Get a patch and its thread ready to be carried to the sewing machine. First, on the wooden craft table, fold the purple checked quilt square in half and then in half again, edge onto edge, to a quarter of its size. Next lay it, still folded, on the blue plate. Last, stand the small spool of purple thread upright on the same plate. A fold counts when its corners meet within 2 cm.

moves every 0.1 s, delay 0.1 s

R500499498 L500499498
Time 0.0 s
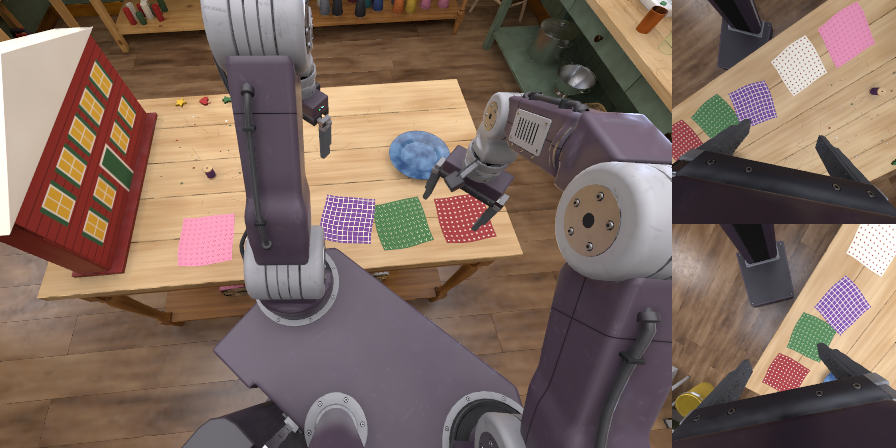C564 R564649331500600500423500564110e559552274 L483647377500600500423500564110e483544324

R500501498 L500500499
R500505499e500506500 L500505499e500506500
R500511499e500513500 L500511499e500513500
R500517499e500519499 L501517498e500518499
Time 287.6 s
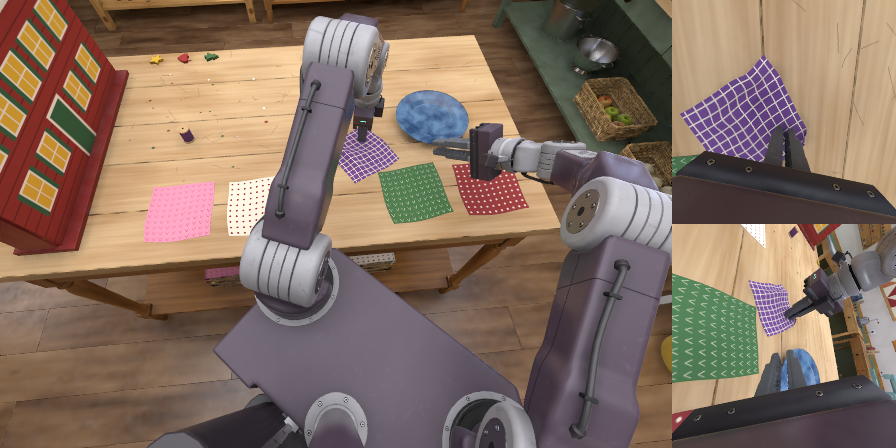C564 R563652377442556559477419554012e581579287 L520673403502600509516491598007e502569345

L501501505497500501500
L501501504498499500510
L501501505499500500500
L500501504499500500500
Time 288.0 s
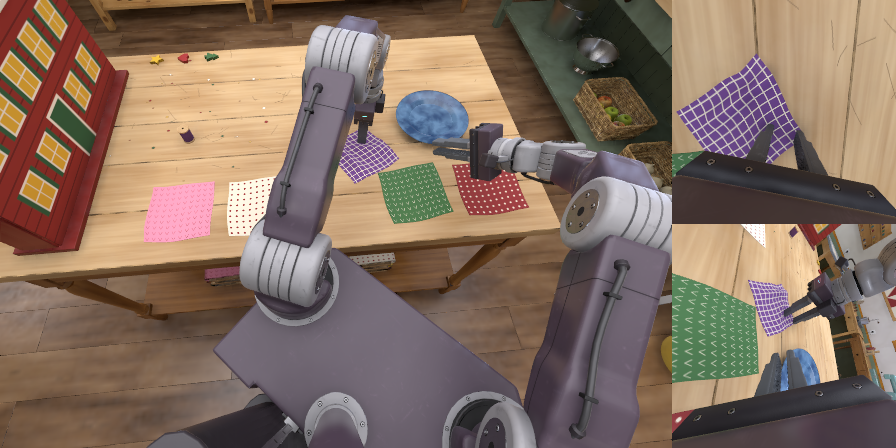C564 R563652377442556559477419554012e581579287 L520673405501600505516495599035e503573348

L500502503497500500500
L500503501496500501500
L500502500497500501500
hold
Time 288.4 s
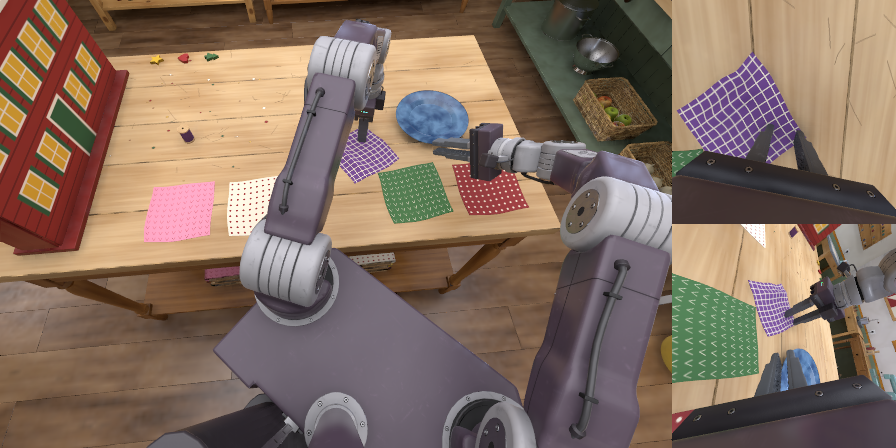C564 R563652377442556560477419554012e581579287 L520673406500600500516500599035e503580350

hold
hold
L500502499499500500500
hold
L499501502
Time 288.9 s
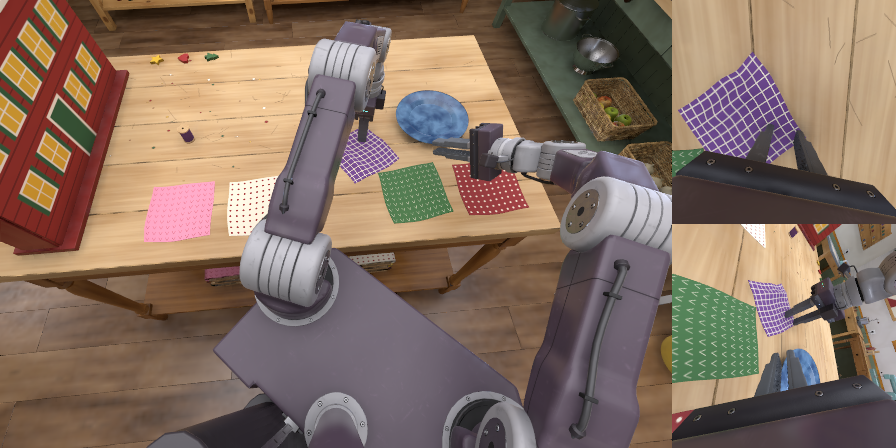C564 R563652377442556559477419554012e581579288 L520673407500600499516501599035e503580351

L499501505
L499501506
L499501506
L499501507
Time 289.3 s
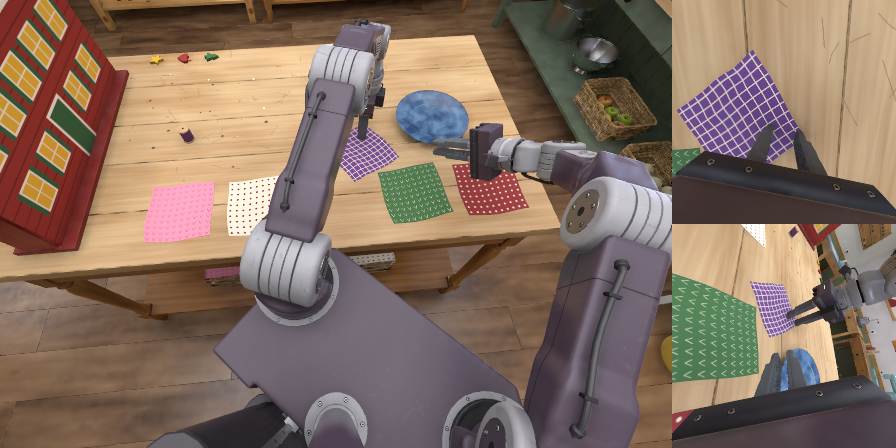C564 R563652377442556559477419554012e581579287 L520673409500600499517501599035e503584352

L500501507
L500501505
L499499501
L499493499
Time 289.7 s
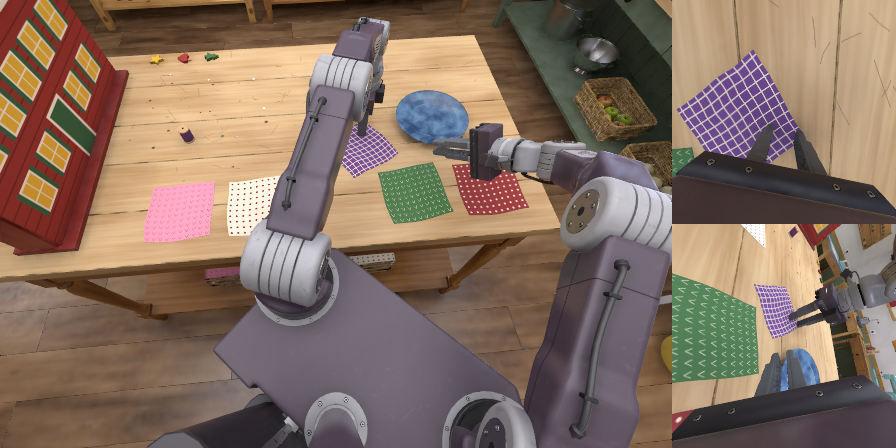C564 R563652377442556559477419554012e581579287 L520673412500600499517501599035e503588353

L500485497501500500500
L500475492502500500500
L500470488502497500512
L500476487501483500500
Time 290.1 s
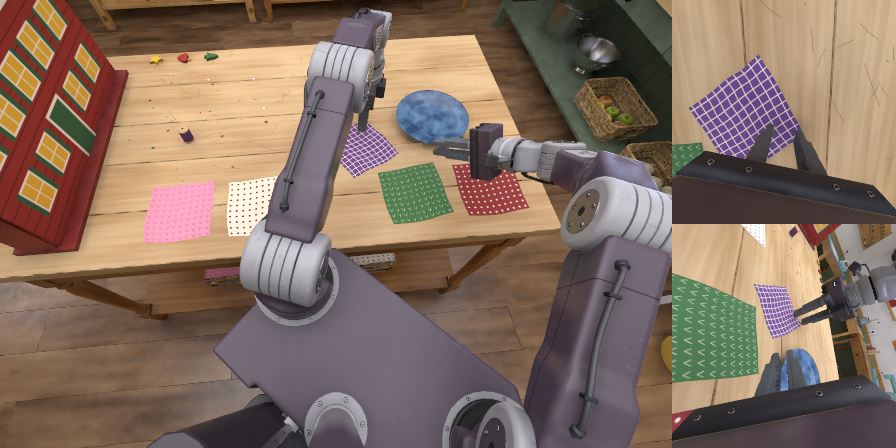C564 R563652377442556559477419554012e581578287 L520664409500600501515499599035e502577349

L499485488500469499524
L498490489499463499500
L498491490499461500512
L498492489499461500500
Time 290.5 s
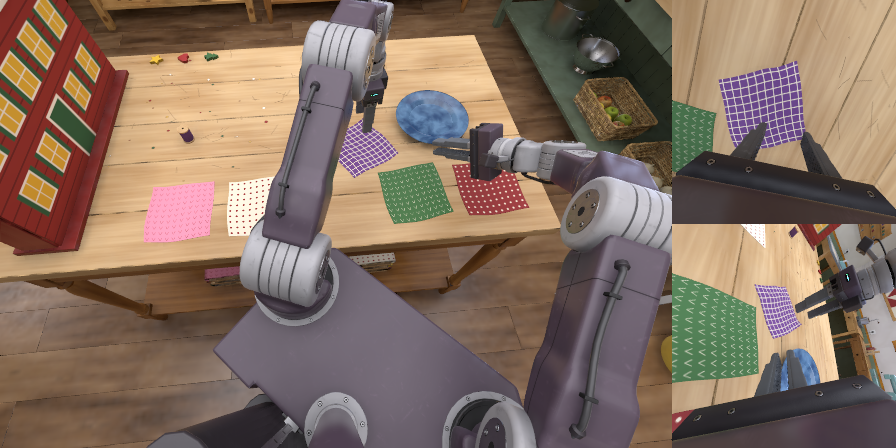C564 R563652377442556559477419554012e581579287 L520659405500600501465499594071e502570346

L498493488500461499513
L498493488500461499500
L498493489499461500512
L499495489499461500500
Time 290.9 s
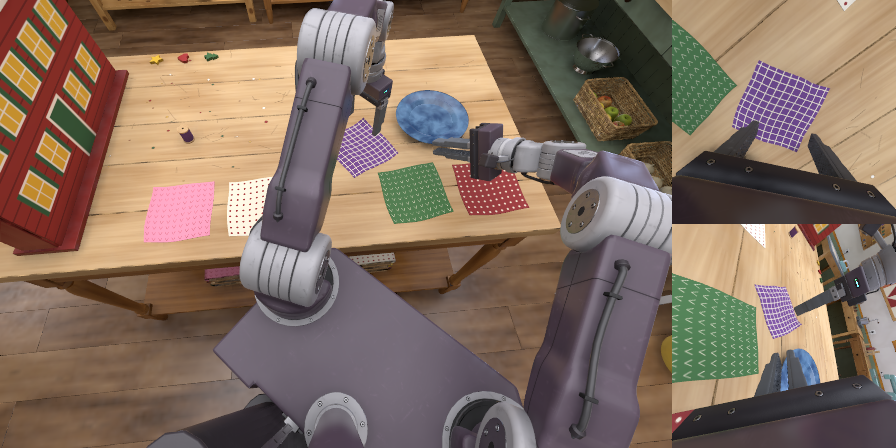C564 R563652377442556559477419554012e581579287 L519657401500600501424499565096e501566344

L499496489500461500504
L499496489500461499500
L498497489500462499500
L498498489500462500500
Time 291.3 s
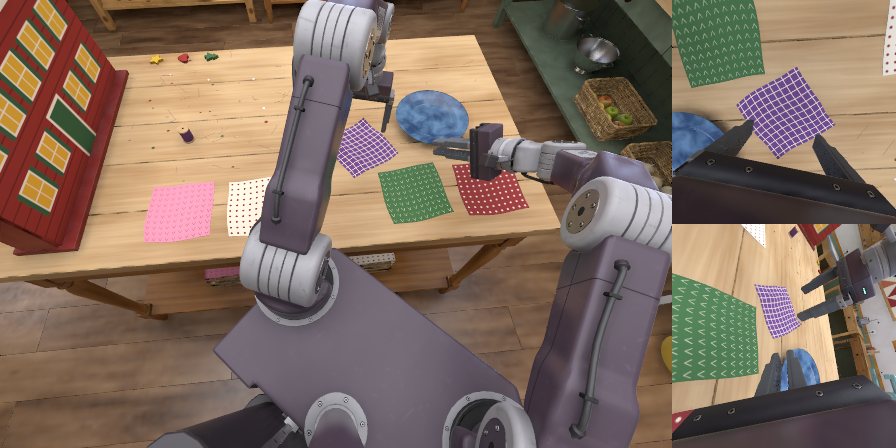C564 R563652377442556559477419554012e581579287 L518656397500600501400500505100e500561340

L499499489499461500500
L499499489500461499500
L498499490500464499500
L499499493500477500500
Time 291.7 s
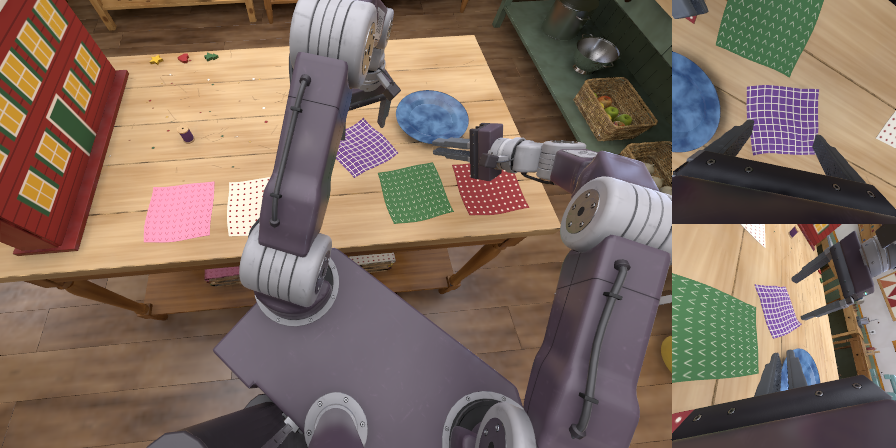C564 R563652377442556559477419554012e581579287 L517656393500600501413501451100e500558338

hold
L500499498500499500500
hold
hold
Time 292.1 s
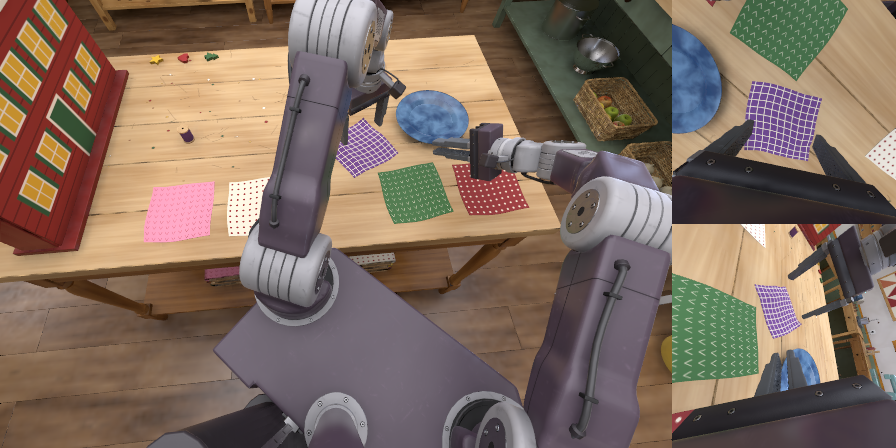C564 R563652377442556559477419554012e581579287 L517656392500600501417501444100e500558337

L501511500500501500472
L503524502500502500460
L503530503500503500500
L502528503
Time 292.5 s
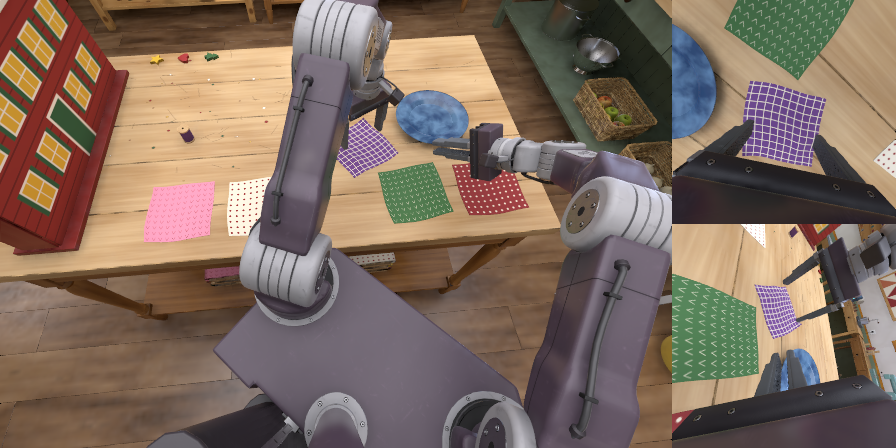C564 R563652377442556559477419554012e581579287 L518663393500600501416500446100e501560340

L501522501
L500516499
L500511498
L500507499
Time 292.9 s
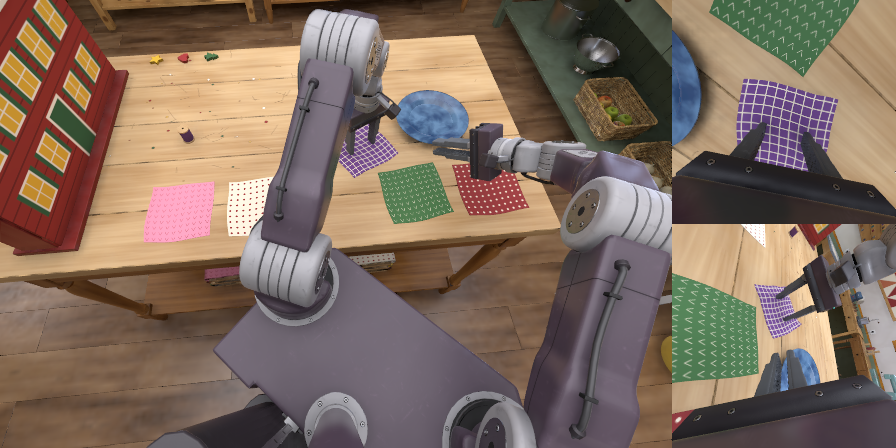C564 R563652377442556559477419554012e581578287 L518672394500600501415500447060e502566343

L500504499
hold
hold
hold
L500502499499501500500
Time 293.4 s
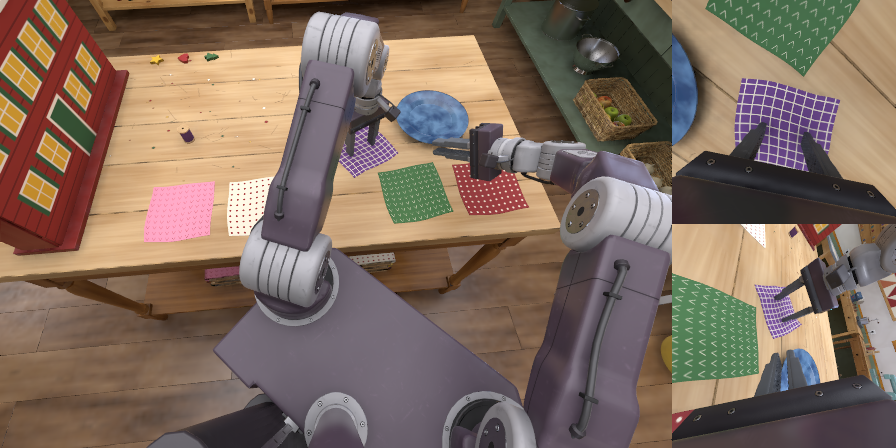C564 R563652377442556559477419554012e581579287 L518673394500600501415500447060e502567344

hold
L500502499500500500500
hold
hold
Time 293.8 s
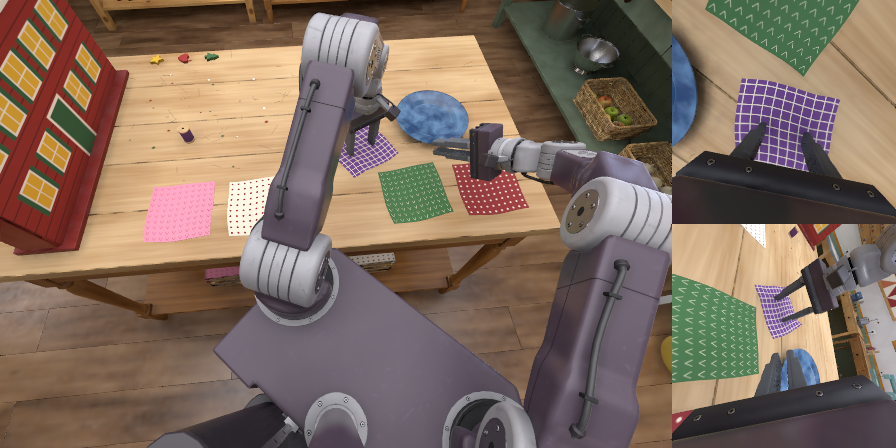C564 R563652377442556559477419554012e581579288 L518673394500600500415500447060e502568345

L500502498500500500490
L500502498500500500490
L500502498500500500490
L500502499500500500490
L500502498500500500490
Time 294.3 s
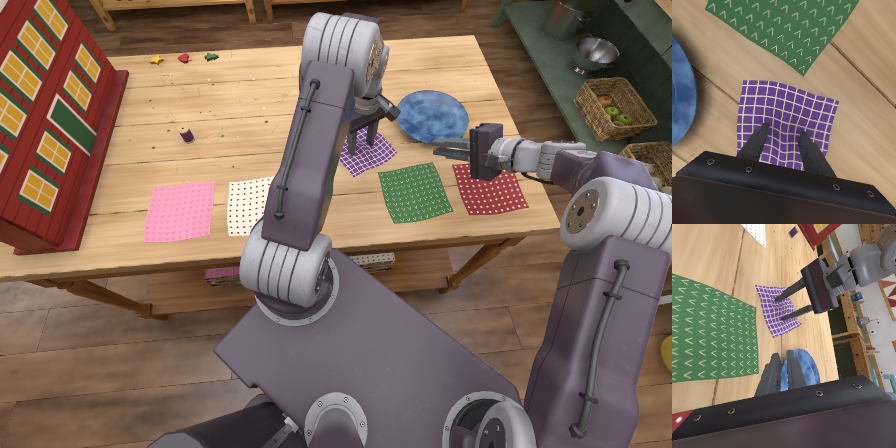C564 R563652377442556559477419554012e581579287 L518673394500600500415500447050e502568344

L500501498500500500490
L500499498500500500490
L500497499501500500490
L500496499501500500490
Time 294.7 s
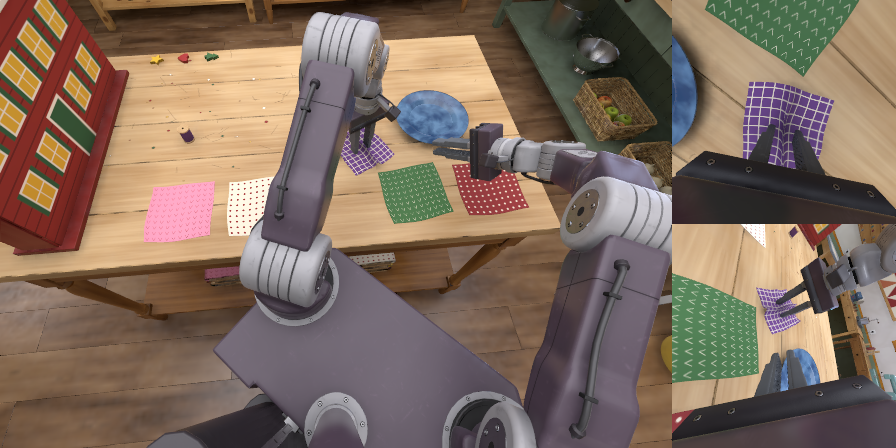C564 R563652377442556559477419554012e581579287 L518673394500600500415500447031e502567344

L500496499501500500490
L500497499500500500479
L500497499
hold
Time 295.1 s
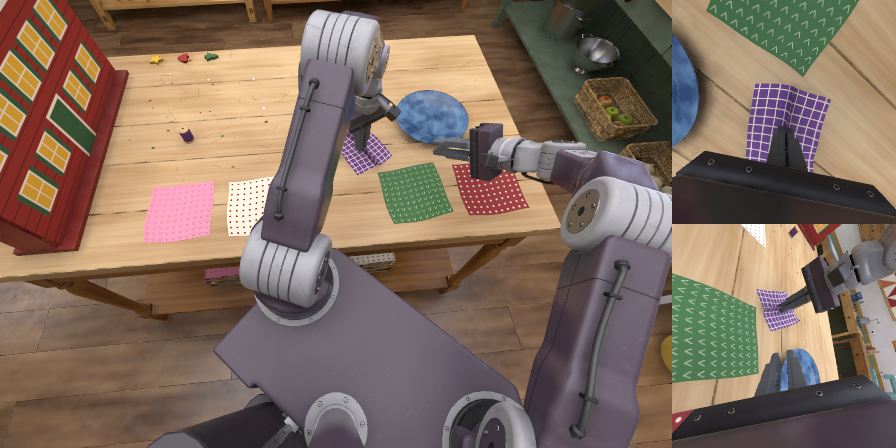C564 R563652377442556559477419554012e581579287 L518672394500600501415500447002e502566344

hold
hold
L500492498
L499485498
L498479497
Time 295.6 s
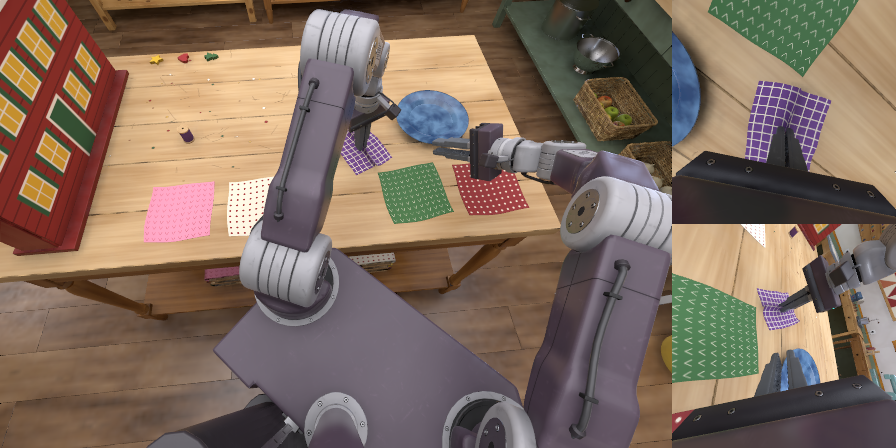C564 R563652377442556559477419554012e581579287 L518670393500600501415500447002e502565342

L497476496
L495475495
L493478494
L489486492
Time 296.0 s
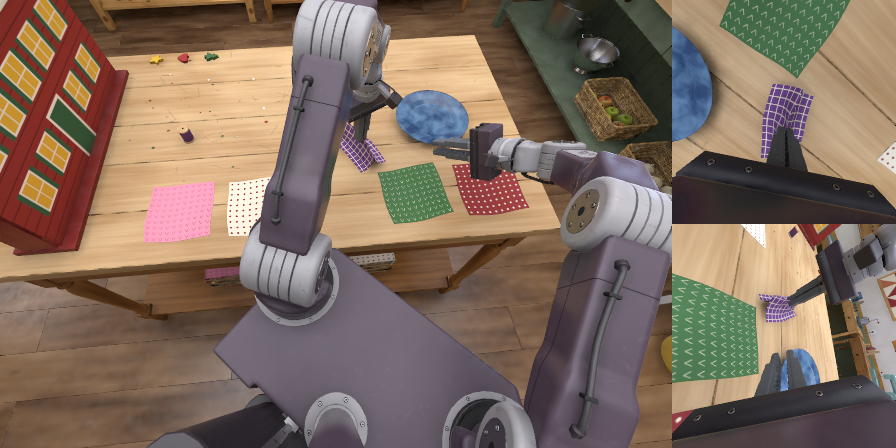C564 R563652377442556559477419554012e581579287 L517661393500600501415501447002e500560339

L485494490
L481502487
L480507486500500500500
L480512486501500498500
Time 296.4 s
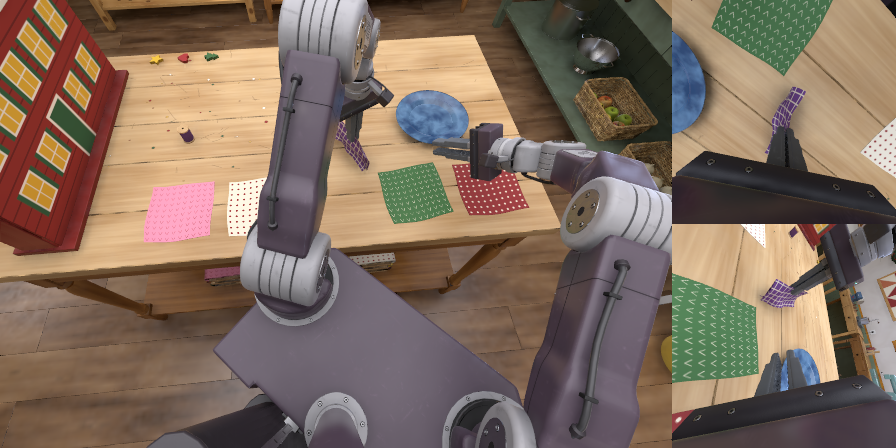C564 R563652377442556559477419554012e581579287 L511659389500600501415501447002e497555336

L480516486503500496500
L481519487504500495500
L484520489504500495500
L488517491503500495500
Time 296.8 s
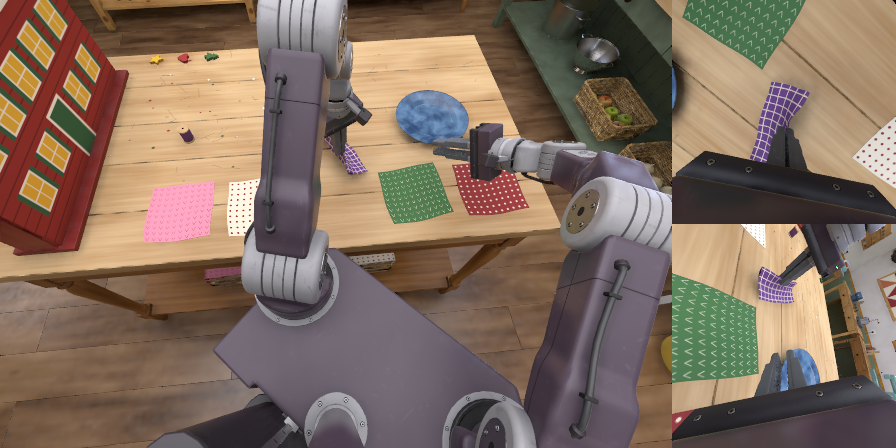C564 R563652377442556559477419554012e581579287 L502666384505600504415507447002e491553335

L491512493503500495510
L494507496
L497502497
L496500496499500502500
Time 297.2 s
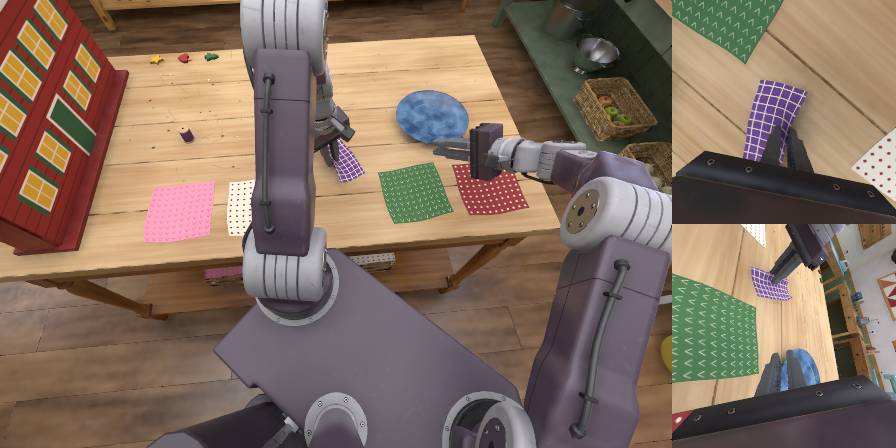C564 R563652377442556559477419554012e581579287 L498672381512599508416514448012e487554336

L493499494498500504500
L489499492497500505500
L487497491496500506512
L489489492496500506500
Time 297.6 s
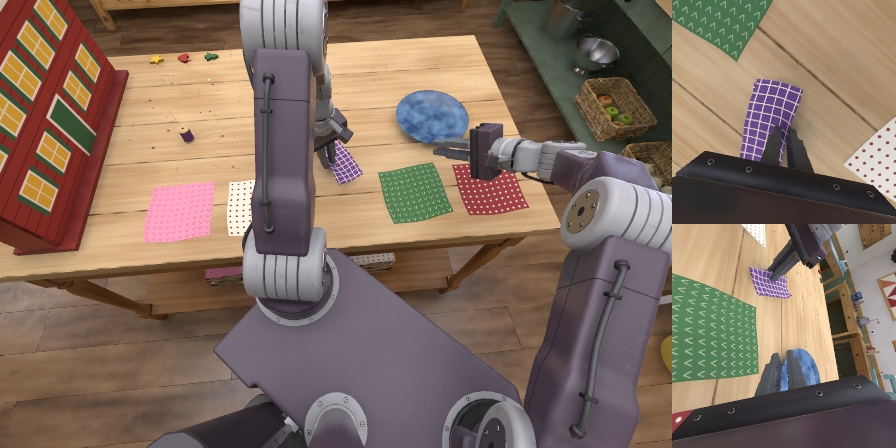C564 R563652377442556559477419554012e581579287 L494672379507600505415508447024e487553336

L495479496497500506524
L506474502
L516474508499500501524
L521474511
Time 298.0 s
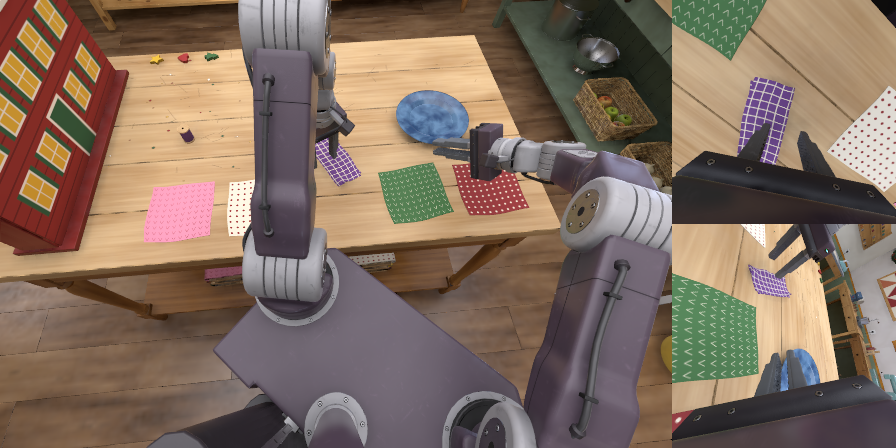C564 R563652377442556559477419554012e581579287 L493665378500600501415501447048e488551333

L520476511
L512484506500500500500
hold
hold
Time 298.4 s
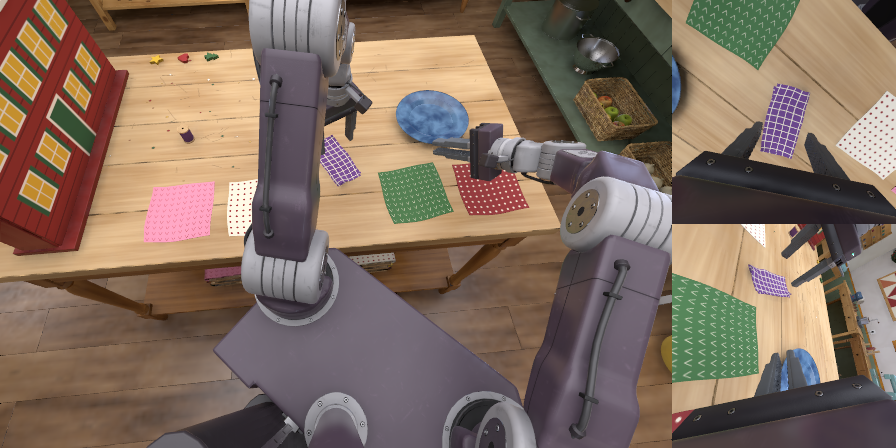C564 R563652377442556559477419554012e581579287 L501655383500600501415500447072e491550331

hold
hold
L501503499500515500500
L501507499500529500503
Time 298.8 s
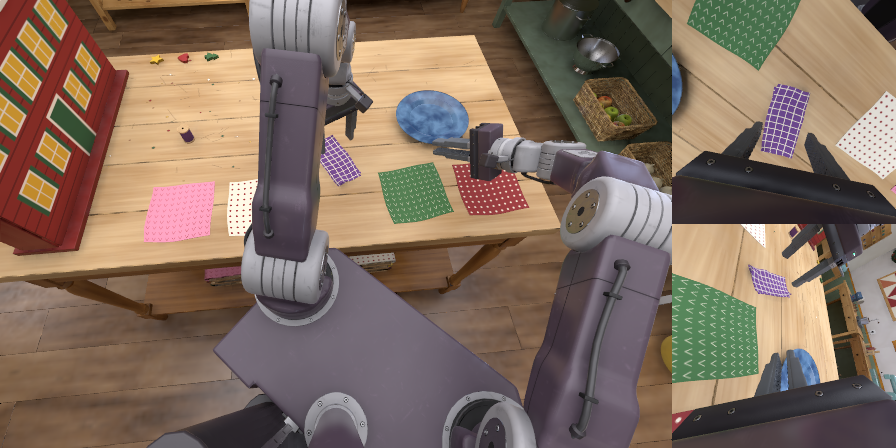C564 R563652377442556559477419554012e581579287 L501656383500600501414500449072e492550331

L501508499500535500500
L500508498500536500504
L500508498501536501500
L500508498501535501500
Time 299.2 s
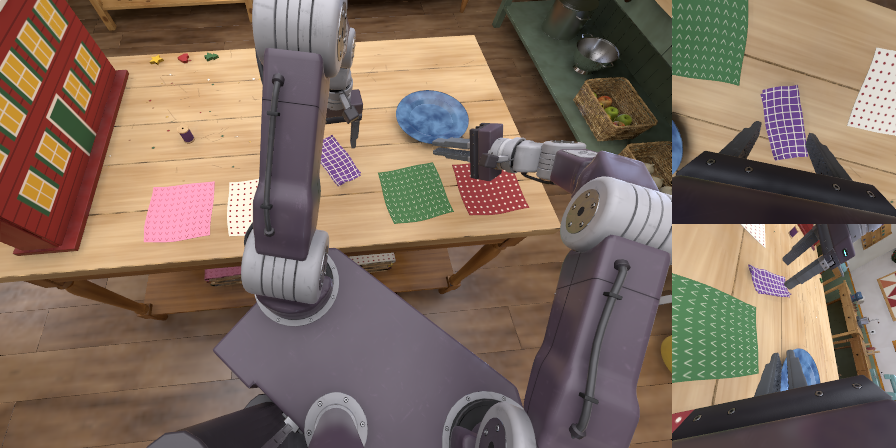C564 R563652377442556559477419554012e581579287 L501659383500600500400500492076e492551333

L501508498500535500500
L500508499500536500500
L500508499500536500500
L500508498500535501500
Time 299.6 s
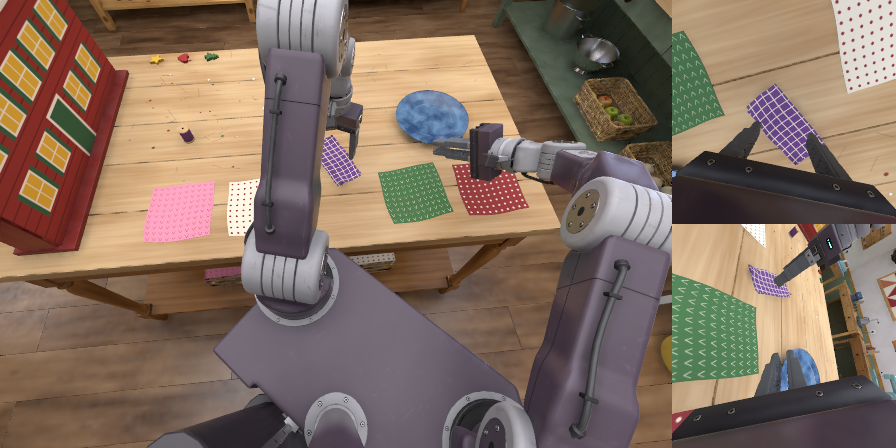C564 R563652377442556559477419554012e581579287 L501663383500600501410500544076e492553335

L500508498501535501500
L501508498501533500500
L501511499500521500500
L500514499
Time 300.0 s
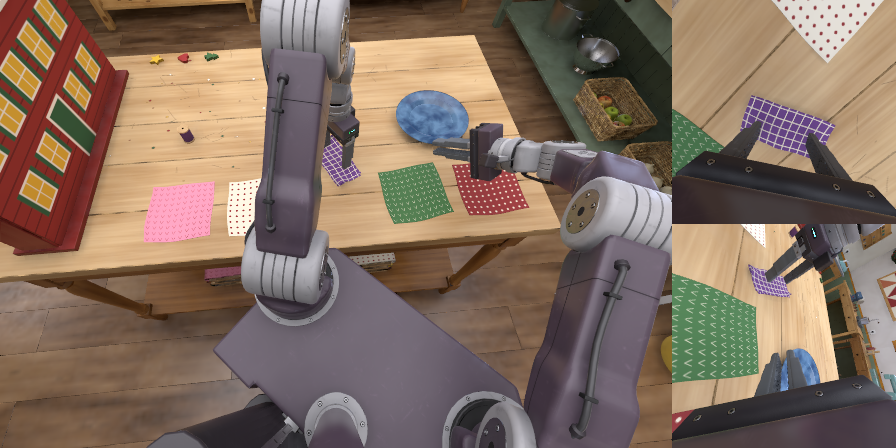C564 R563652377442556559477419554012e581579287 L501667382500600501443499582076e493554336

L500513500499501500500
L500510499
L500506499
L500503498
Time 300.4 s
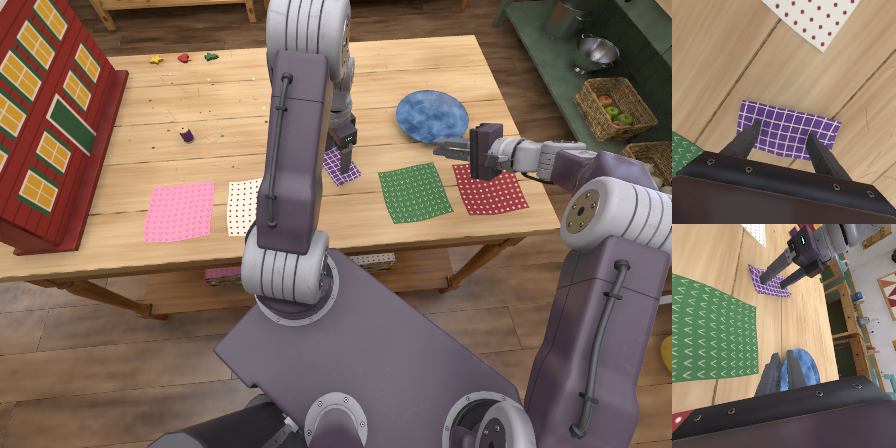C564 R563652377442556559477419554012e581579287 L501673383500600500449500586076e493558339

L500504498
hold
hold
L499504498499500501490
L499504498499500501490
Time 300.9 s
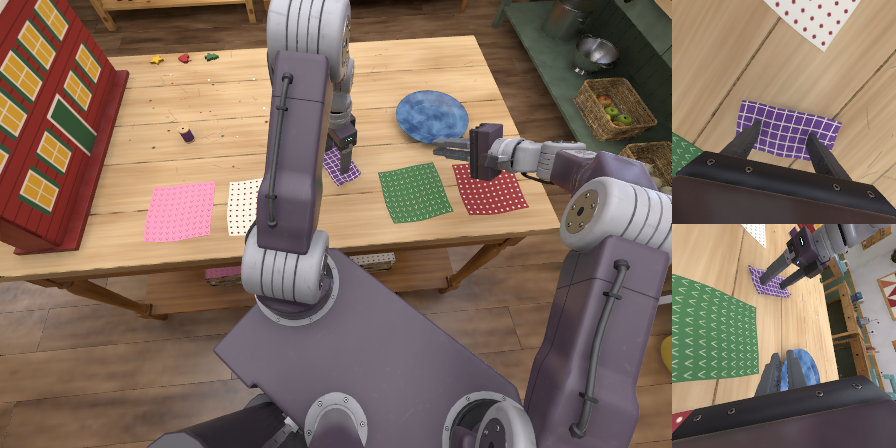C564 R563652377442556559477419554012e581579288 L501673383500600500449500586076e493558340

L499504498499500500490
L500504498
L499504498
hold
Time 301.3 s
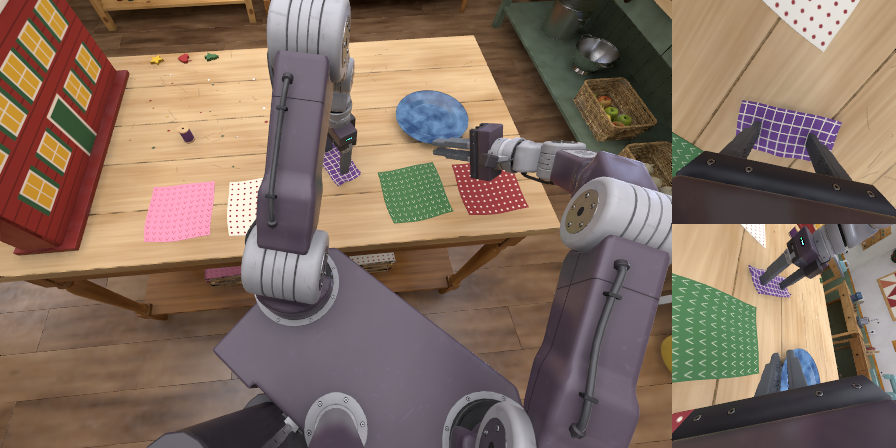C564 R563652377442556560477419554012e581579288 L501673383500600500449500586076e493558340

hold
L500504498499499500490
L500504498499499500490
L500504498499500500490
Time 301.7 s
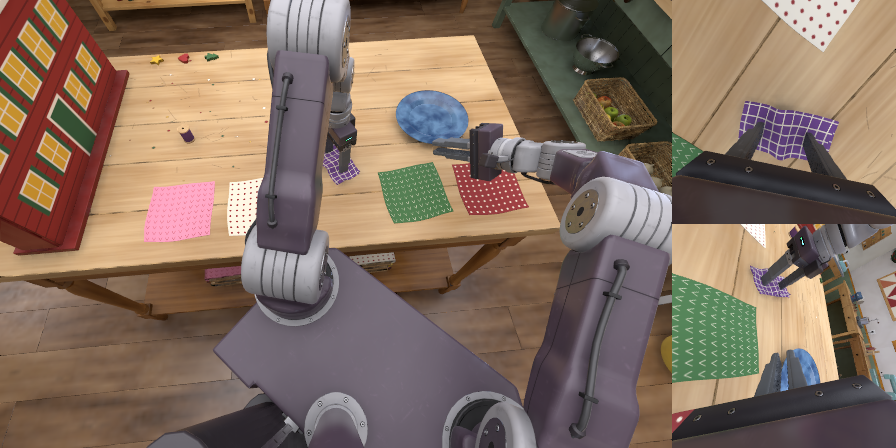C564 R563652377442556559477419554012e581579288 L501673383500600500449500586067e493558340

L500504497499500500490
L500504497499500500490
L500504497499500500490
L500504497499500500490
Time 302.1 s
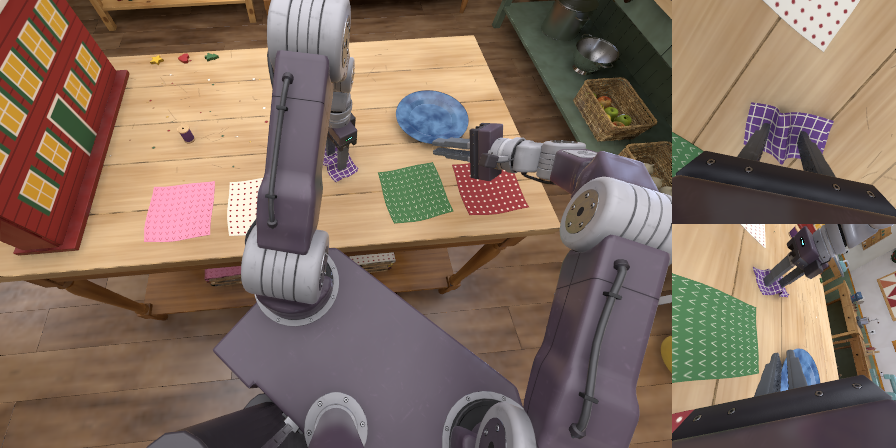C564 R563652377442556559477419554012e581579288 L501673383500600500449500586039e493558340

L500504498499500500496
hold
hold
L500499500500500500500
hold
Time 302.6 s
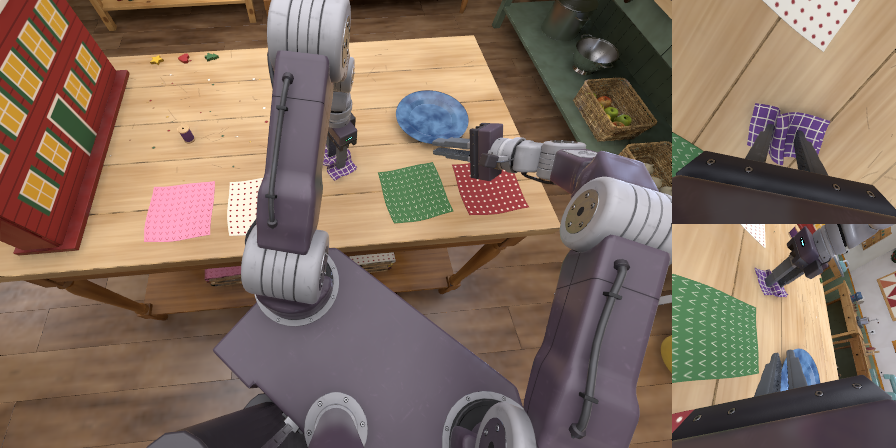C564 R563652377442556559477419554012e581579288 L501673383500600500449500586036e493558340

L500500499
hold
hold
L500499499
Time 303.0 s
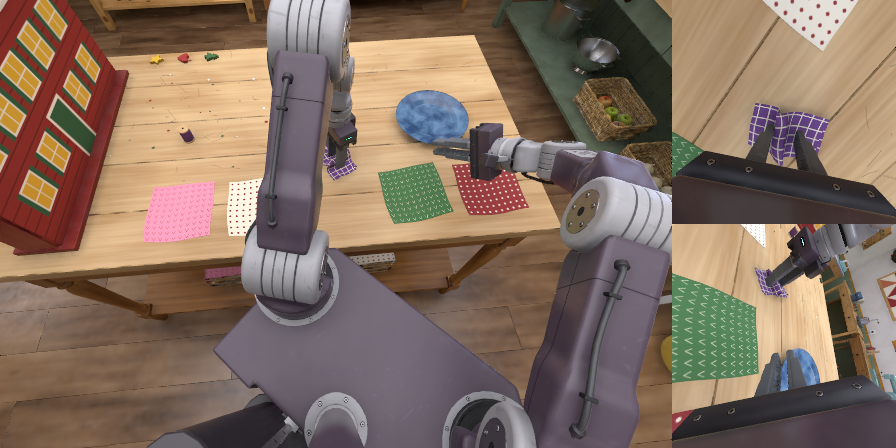C564 R563652377442556559477419554012e581579287 L501672383500600500449500586035e493558340

hold
hold
hold
L500499499500500500515
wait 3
L500499498501500500514
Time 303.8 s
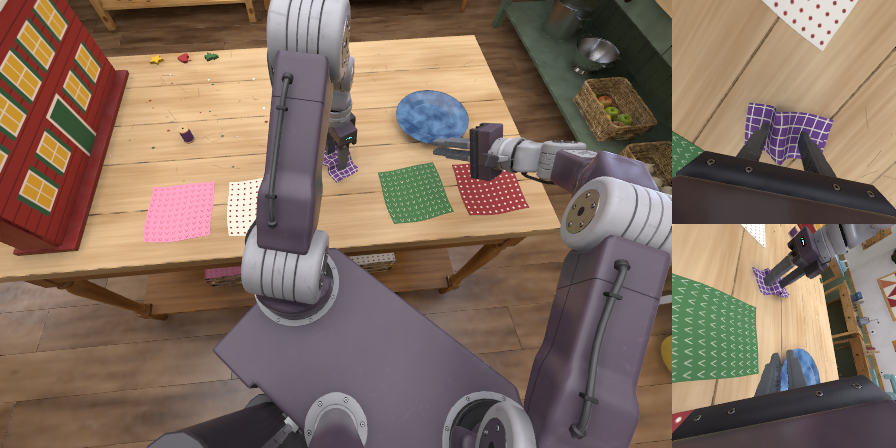C564 R563652377442556559477419554012e581579287 L501672383500600499449501586050e493558340

hold
L500499499500500500500
hold
L500499499500500500514
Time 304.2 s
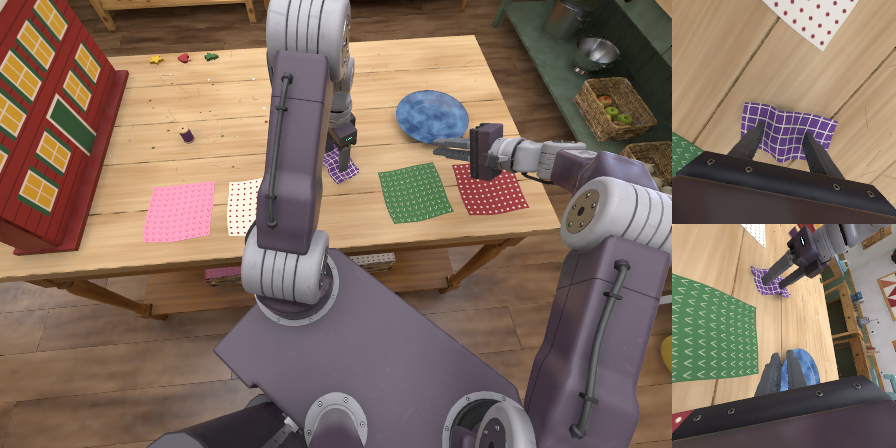C564 R563652377442556559477419554012e581579287 L501672383500600500449500586064e493558340

hold
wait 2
L500500498
L500501497
L500500496500499500495
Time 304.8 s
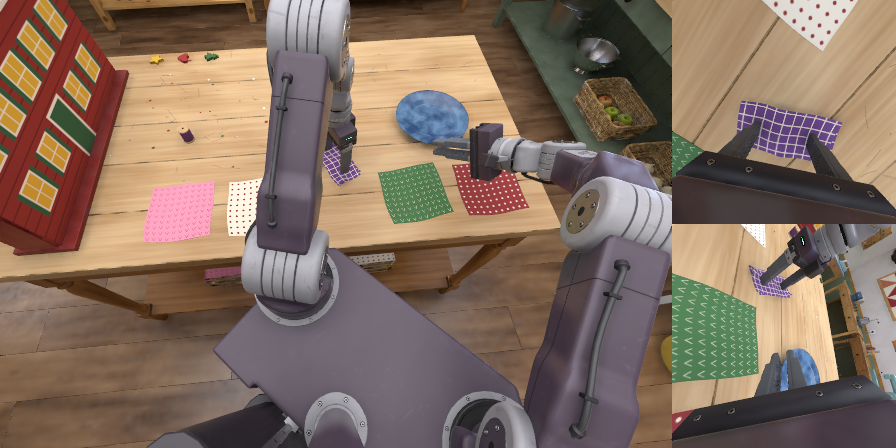C564 R563652377442556559477419554012e581579287 L501673383500600500449500586078e493558339

L500495497501499500500
L500491498501500500490
L500492500501500500481
L500497500500500500500
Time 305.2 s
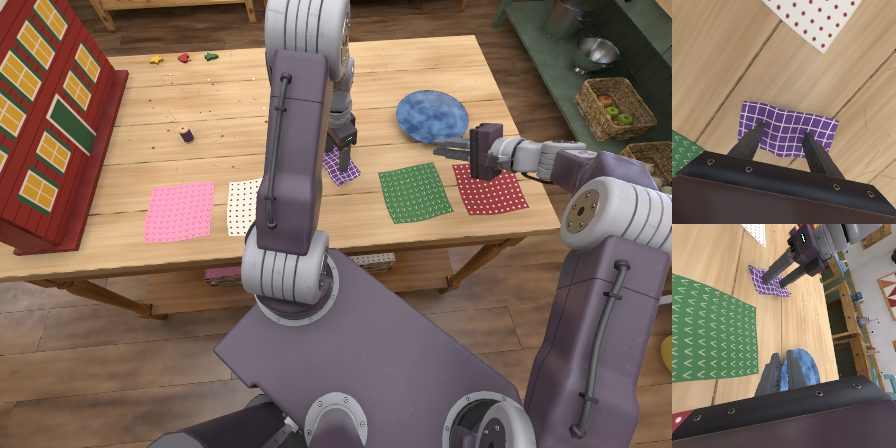C564 R563652377442556559477419554012e581579287 L501670382500600501449499586054e493556338

L500503499
L500506499499500500500
L500508499499500501500
L500508499499500501500
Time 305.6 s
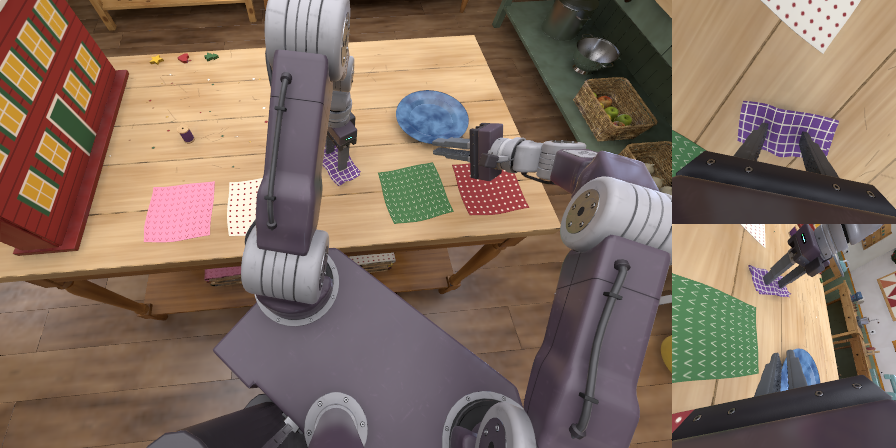C564 R563652377442556559477419554012e581579287 L501672383500600500449500586054e493557339

L500505498499500500500
hold
hold
hold
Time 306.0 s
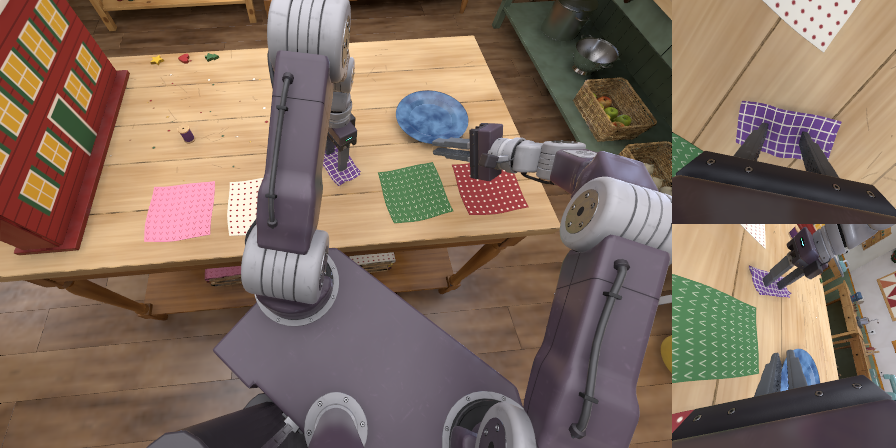C564 R563652377442556559477419554012e581579288 L501673383500600500449500586054e493559341

hold
L499505498499500500490
L499505498499500500490
L499505498499500500490
L500505498499500500490
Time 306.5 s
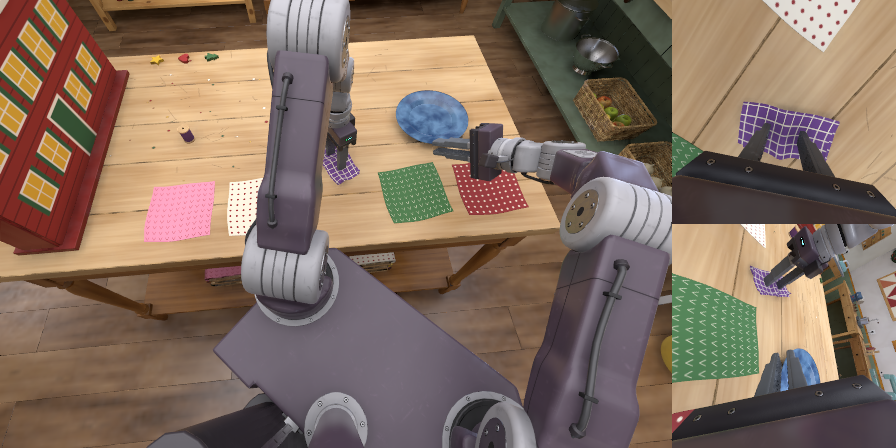C564 R563652377442556560477419554012e581579288 L501673383500600500449500586045e493558341

L499505498499500501490
L499505498499500501490
L499505497499500500490
L499505497499500500490
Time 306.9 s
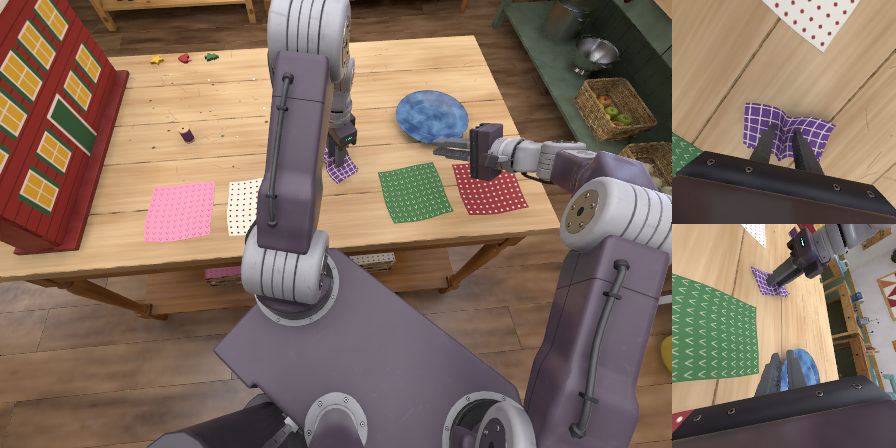C564 R563652377442556560477419554012e581579288 L501673383500600500449500586027e493559341

hold
hold
L499504498
L500502498500500500500
L500499498501500500513
